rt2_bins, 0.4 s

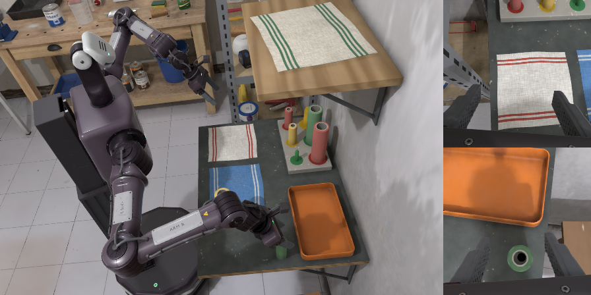R 417 -552 126, 55 -8 -83, -14 -99 0, 64. L 463 83 224, 49 -28 -83, -50 -86 0, 85. Base. Camera 125 -1017 1114, 20 66 -72, 91 -40 -12

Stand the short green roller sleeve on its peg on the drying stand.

0 127 126 86 128 128 128 106 128 128 128 128 128 128 58 128 128 128
